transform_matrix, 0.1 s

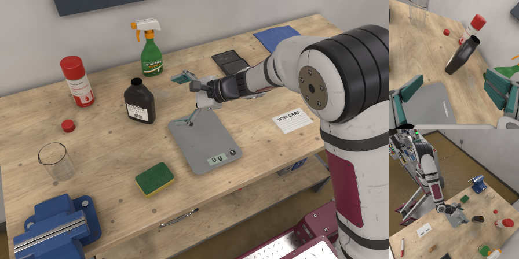R 376 -612 132, 58 -58 -58, -36 -82 45, 120. Camera 610 -82 743, -31 -53 -79, -89 45 5
matrix: 0.733 -0.361 0.576 0.376 0.050 -0.816 -0.575 -0.612 0.678 0.451 -0.580 0.132; gripper: 0.120

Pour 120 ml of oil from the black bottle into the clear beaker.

matrix: 0.580 -0.537 0.613 0.382 -0.076 -0.784 -0.616 -0.624 0.811 0.311 -0.496 0.121
